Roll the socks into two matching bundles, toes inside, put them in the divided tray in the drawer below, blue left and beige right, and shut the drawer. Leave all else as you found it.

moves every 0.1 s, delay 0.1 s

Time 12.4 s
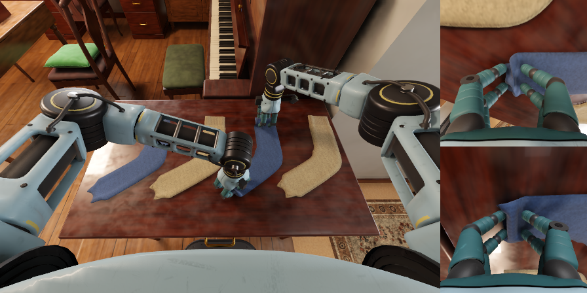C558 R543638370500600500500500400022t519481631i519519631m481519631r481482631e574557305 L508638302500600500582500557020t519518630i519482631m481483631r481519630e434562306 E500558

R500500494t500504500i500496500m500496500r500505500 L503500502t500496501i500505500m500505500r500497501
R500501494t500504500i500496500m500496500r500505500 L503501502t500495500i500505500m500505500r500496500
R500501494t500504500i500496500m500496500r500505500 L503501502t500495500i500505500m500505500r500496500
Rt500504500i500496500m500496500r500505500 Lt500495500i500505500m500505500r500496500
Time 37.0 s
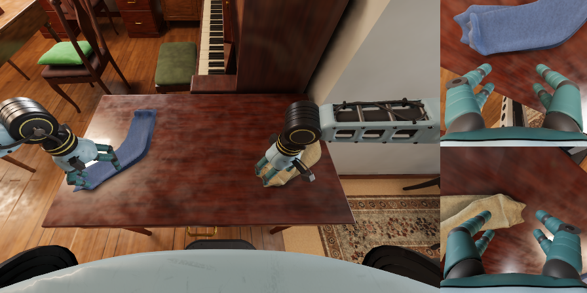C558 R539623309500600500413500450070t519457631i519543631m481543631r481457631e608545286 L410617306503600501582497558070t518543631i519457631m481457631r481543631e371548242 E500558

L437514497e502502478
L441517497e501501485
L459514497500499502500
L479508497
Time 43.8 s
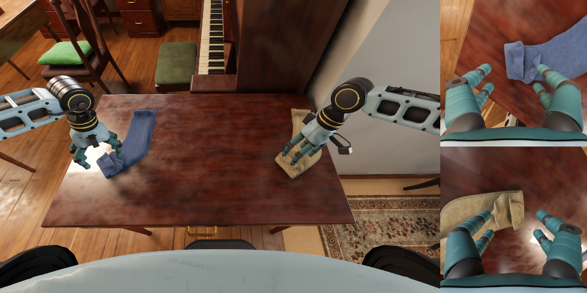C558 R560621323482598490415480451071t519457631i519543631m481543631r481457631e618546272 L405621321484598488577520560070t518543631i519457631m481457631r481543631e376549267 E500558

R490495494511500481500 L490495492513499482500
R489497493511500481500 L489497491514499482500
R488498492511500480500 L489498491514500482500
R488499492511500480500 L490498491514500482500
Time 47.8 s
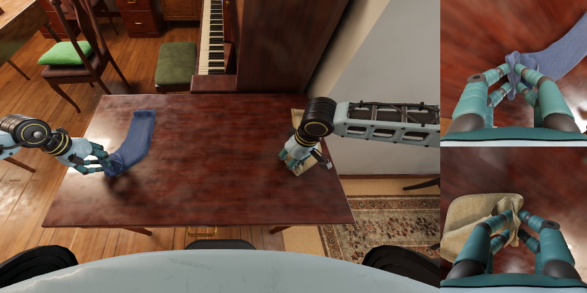C558 R558629322505600503414506449004t518494633i519514633m481512632r481490632e613546280 L401631320515598512575481563003t518507632i519488632m481490632r481511633e371549244 E500558

R524495513489502520500m500492499r500508499 L518489511486502518500t500491496i500513495m500512495r500488495e511499553
R526498514489502519500t500505498i500493497m500494498r500505498 L521491513486503518500t500482490i500527485m500526485r500473485
R526503515489502519500t500514494i500479491m500480491r500518491 L522494514486503519500t500474484i500538475m500538474r500463474
R527508515489502520500t500522488i500466481m500468480r500530480 L524498516486503519500t500472482i500540472m500540471r500461471
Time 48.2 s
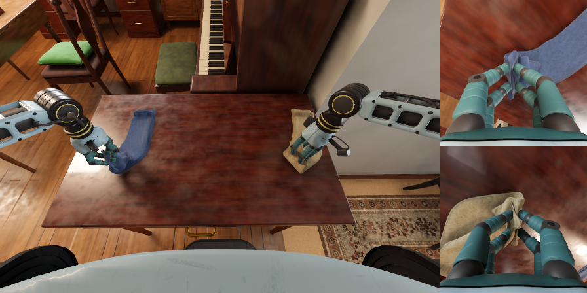C558 R566627326481598489415478452004t518494632i519514633m481512634r481492633e617547273 L407628324494600495578508562001t518506632i519488633m481490633r481509633e374549260 E500558

R527513516490502520500t500527482i500458471m500460470r500538471 L526503516486503519500
R526517514491501518500m500460471r500537472e490513515 L527507517487503518500
R517513510494501512500 L527513516487503518500
L525516515488503517500
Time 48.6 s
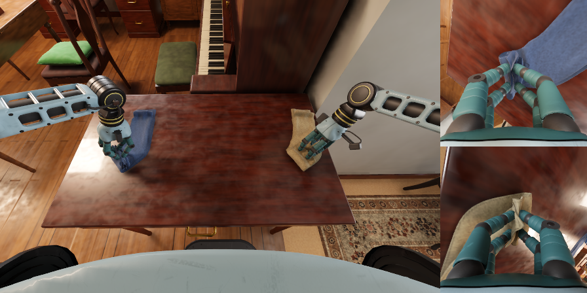C558 R574632331459588477422453458001t518496631i519513633m481512633r481494632e615551275 L415629330472594479575535555001t519505632i519488633m481490633r481508632e385550281 E500558

R502501500500500502500 L518513510492502512500
R500499499501500500500
R500499498t500525484
hold
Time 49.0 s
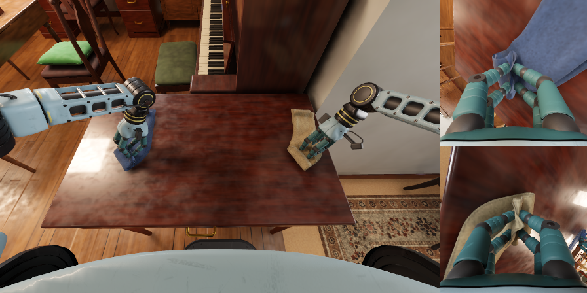C558 R575633331456587476424450459001t518496631i519513633m481512633r481494632e614552276 L420633333459586471571550550001t519505631i519488633m481490633r481508632e399554294 E500558

hold
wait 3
L499500499
hold
L499500499
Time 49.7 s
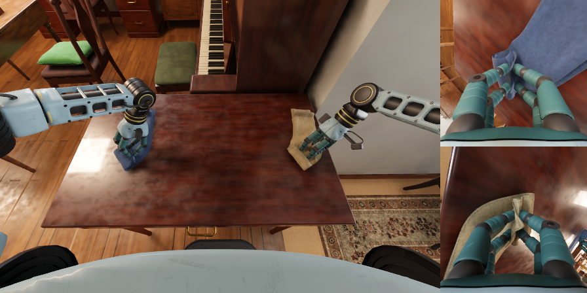C558 R575633332456587477424450459001t518496631i519513633m481512633r481494632e614552276 L420633333459587471571550550001t519505631i519488633m481490633r481508632e399554294 E500558

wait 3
R500498499 L500498499
R500496499t500517489i500466479m500467479r500528481 L500496499t500482489i500533480m500532479r500471480
R500493499t500492499i500493494m500494494r500500496 L500493499t500507499i500505495m500504495r500498496
R499490499500500499500t500471501i500522499m500523498r500471500 L499490499501500499500t500529501i500477499m500474499r500528500
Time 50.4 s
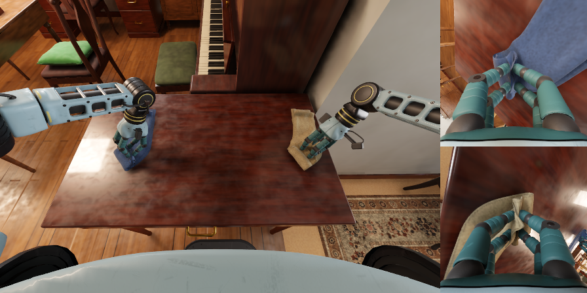C558 R575632331456587477424450459002t518496631i519513633m481513633r481494631e615552276 L420632333459587471571550550001t519505631i519488633m481490633r481508632e399553294 E500558

R499482499503500494500t500466501i500531499m500531498r500463500 L499483499505499494500t500534500i500468498m500467498r500535499
R499476499507499487500t500468500i500533500m500533499r500463500 L499477499509499488500t500530499i500467499m500466498r500535499
R497475497510499482500t500483499i500518499m500518499r500481499 L497476497512499484500i500482499m500482498r500518498
R494478495511499481500t500493499i500506499m500506499r500493499 L494478495513499482500t500506499i500493499m500494499r500506499
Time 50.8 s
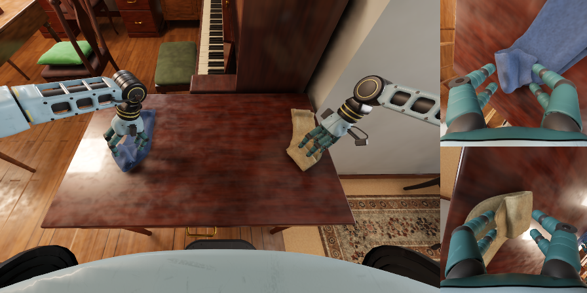C558 R576626331465592481420460456065t518460632i519540632m481541631r481459632e616549274 L420626333467592477574540553064t519540631i519460631m481459631r481540631e394551290 E500558

R491483494511500481500t500499500r500500499 L492484493513499482500i500499500
R490488494511499481500m500499500r500501500 L491488493513499482500
R488492494511499480500e498490503 L490492492513499482500
R487495493511499480500e496490507 L488495490513499481500
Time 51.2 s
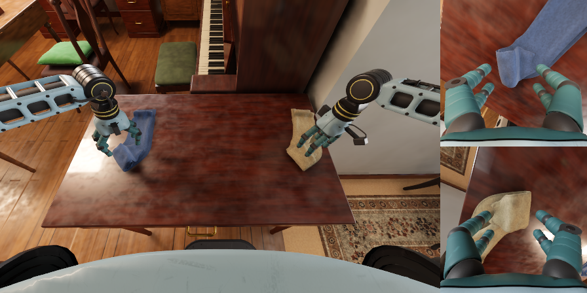C558 R574621330488599494413486452070t518457631i519543631m481543631r481457631e618545271 L418621332488599493580514558070t519543631i519457631m481457631r481543631e382548277 E500558

R486497491511500480500e492491513 L487497489513499481500
R485498490510500481500 L487498489513499481500
R485498491511499481500 L487499489513499482500
R486499491511499481500 L487499489513499482500
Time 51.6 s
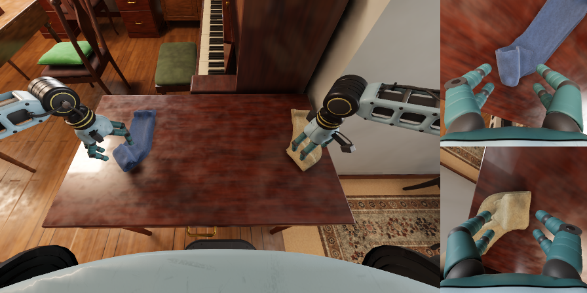C558 R569620328512599507414514452070t518457631i519543631m481543631r481457631e617543274 L415620329511599508579486559070t519543631i519457631m481457631r481543631e374549260 E500558

R486499492511499481500 L487499489513498482500
R487499492510500482500 L488498490513498483500
R491499494507500487500 L491499492509499488500
hold
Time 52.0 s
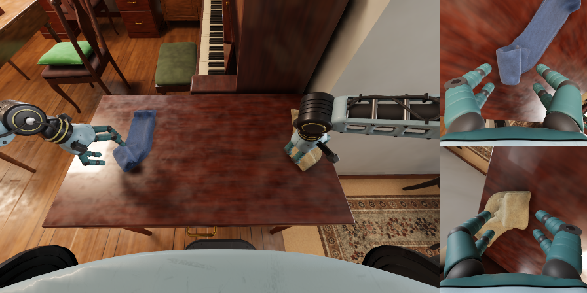C558 R565620326534592519420539454070t518457631i519543631m481543631r481457631e611541282 L411620326530592524573461557070t519543631i519457631m481457631r481543631e371548244 E500558

R499500498
hold
hold
hold
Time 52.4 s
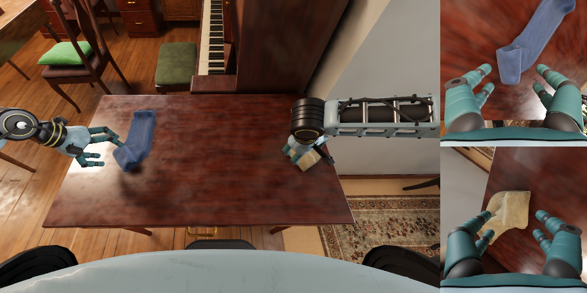C558 R564620325537591521421542455070t518457631i519543631m481543631r481457631e609541285 L410620325533591526572458556070t519543631i519457631m481457631r481543631e371548240 E500558

L500499499
hold
L501498499
hold
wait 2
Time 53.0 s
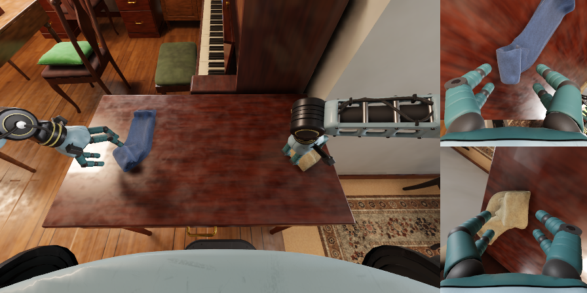C558 R564620325537591521421542455070t518457631i519543631m481543631r481457631e609541285 L410620325533591526572458556070t519543631i519457631m481457631r481543631e371548240 E500558

R502512500500499500500t500504499i500495500m500494500r500505500 L503512499501499500500t500494500i500506500m500506500r500494500
R504524502 L506524500501498500500
R505530503500498500500t500505500i500495500r500505500e495508506 L508530500500497500500t500494500
R505530502t500505500i500495500m500495500r500505500e496509505 L508529500500497500500t500495500i500505500m500505500r500495500
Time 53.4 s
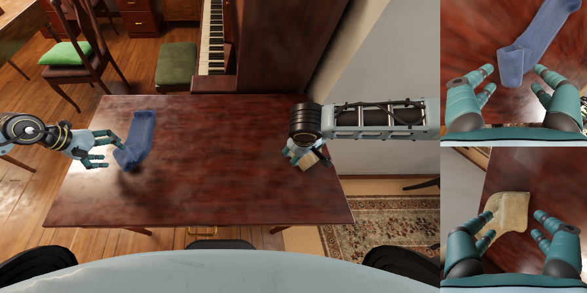C558 R565625326537591521422542454063t518460631i519539631m481538631r481461631e608543285 L411625325533591527571457557061t519538631i519461631m481461631r481539631e371549242 E500558

R503525501t500505500i500495500m500495500r500505500 L505525499t500495500i500505500m500505500r500495500
R502519499t500505500i500495500m500495500r500505500 L502520498t500495500i500505500m500505500r500495500
R501512498t500505500i500495500m500495500r500505500 L501512498t500495500i500505500m500505500r500495500
R500506499t500505500i500495500m500495500r500505500 L500506498t500495500i500505500m500505500r500495500
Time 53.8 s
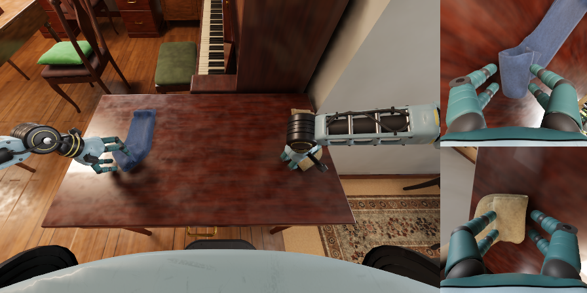C558 R566633327537591521422542453052t518466631i519534631m481533631r481466631e607545287 L413633325533590527569457558050t519532631i519466631m481466631r481534631e371550245 E500558

R500503499t500505500i500495500m500495500r500505500 L500503499t500495500i500505500m500505500r500495500
R500502499t500505500i500495500m500495500r500505500 Lt500496500i500505500m500505500r500495500
R500502499t500505500i500495500m500495500r500505500 L500501499t500496500i500504500m500504500r500495500
R500502499t500505500i500495500m500495500r500505500 L500501499t500496500i500504500m500504500r500496500
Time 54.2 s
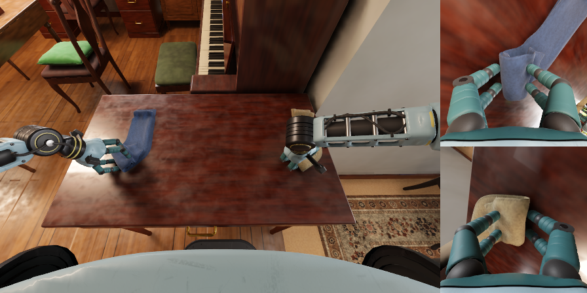C558 R566634327536591521422542453041t518472631i519529631m481528631r481471631e606546287 L413634325533591527569458558039t519527631i519472631m481472631r481528631e371550246 E500558

R500502499t500505500i500495500m500495500r500505500 L500502499t500496500i500504500m500504500r500495500
R500502499t500505500i500495500m500495500r500505500 Lt500496500i500504500m500504500r500496500
Rt500505500i500495500m500495500r500505500 L501502499t500496500i500504500m500504500r500496500
R500502499t500505500i500495500m500495500r500505500 L501502499t500496500i500504500m500504500r500496500
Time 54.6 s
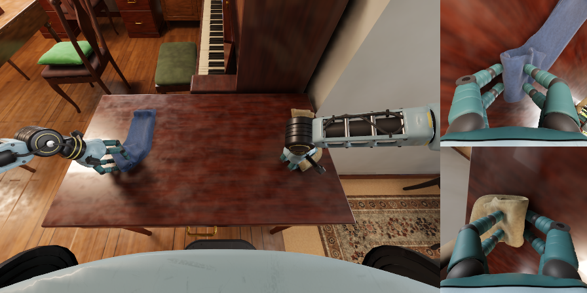C558 R566635327536591521422542453029t518478631i519523631m481522631r481476631e606547288 L413635325533591527569458558029t519522631i519476631m481476631r481524631e371550246 E500558

R500502499t500505500i500495500m500495500r500505500 L500502499t500496500i500504500m500504500r500496500
R500502499t500505500i500495500m500495500r500505500 L500502499t500496500i500504500m500504500r500496500
Rt500505500i500496500m500496500r500506500 Lt500496501i500503501m500503501r500496501
R501502499t500505500i500496500m500496500r500506500 L501501500499499501500t500496500i500503501m500503501r500496500
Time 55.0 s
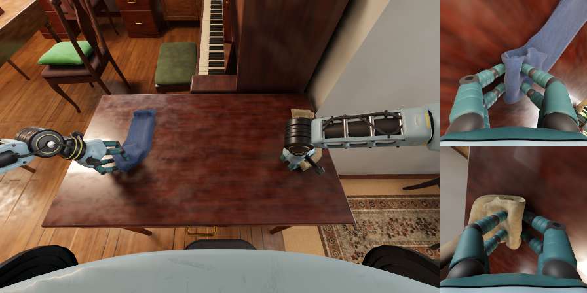C558 R565635326536591522422542453018t518483631i519517631m481517631r481481631e606547288 L412635325533591527569458558020t519518631i519481630m481481630r481520631e371550246 E500558

Rt500505500i500496500m500496500r500506500 L501495501495497505500t500495500i500503501m500503501r500495500
R501500500500499501500t500505500i500496500m500495500r500507499 L501488504490494510500t500494500i500504501m500504501r500494500
R501494502496497506500t500506500i500495500m500495500r500507499 L501484507487492513500i500505500m500505500
R501488504492494512500t500506499i500495500m500495500r500507499 L502483509486490514500t500494500i500506500m500506500r500495500
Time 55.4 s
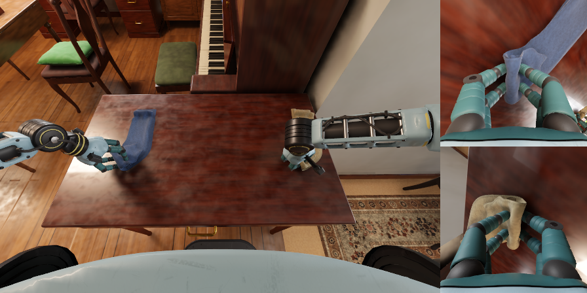C558 R566636327536591521422542453011t518488632i519515631m481513631r481485632e606547288 L412634326525594522569467564011t519512631i519485632m481485632r481515631e372550248 E500558

R502484506489491516500t500507499i500494500m500495500r500507499 L504484511486488514500t500494499i500507499m500506499r500494499e508498537
R504484508488489516500t500507499i500493499m500494499r500507499 L506486513486487513500t500493499i500507499m500506499r500494499e512496543
R506485511488487515500i500492499m500493499r500507499 L507488515486486512500t500495499i500508499m500507499r500494499
R509488513488486514500t500502499i500497499m500492499r500508499 L507490516486485511500t500498499i500503498r500494499
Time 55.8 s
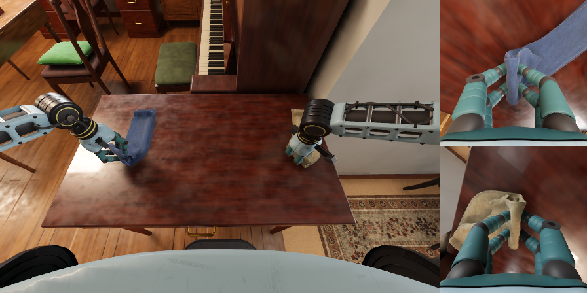C558 R566631329518598512423521440006t518491632i519514633m481512632r481488632e611545282 L413629330508599507563489577007t519509632i519486633m481488632r481512632e374550260 E500558

R510489515488485514500t500508497i500488496m500490496r500511496 L508492517486484510500m500508499r500493499
R511491515488484513500t500518491i500474487m500475487r500525487 L509494518486484509500t500493497i500512496m500509496r500492497
R511492516488483512500t501526485i500462476m500464476r500536476 L510496519486483508500t500483492i500526488m500523487r500478488
R512494517489483510500t500528483i500460472m500462472r500538472 L509498519486483507500t500475486i500537478m500535477r500467478
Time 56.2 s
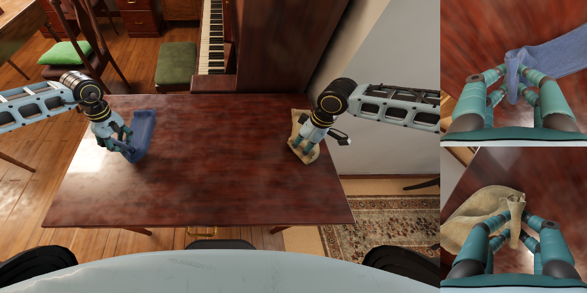C558 R569627333500600498433499426005t518492632i519513633m481511633r481490632e613544279 L415626335497599490547510588006t518509632i519487632m481489633r481511632e381549275 E500558

R512496518489482509500t500527483 L509500520487482506500t500473484i500540473m500538473r500464474
R512498518488481507500r500537473 L509502520487482505500
R512500518488481506500 L509505521487482505500t501475484
R512502519489481506500 L509509522487483504500
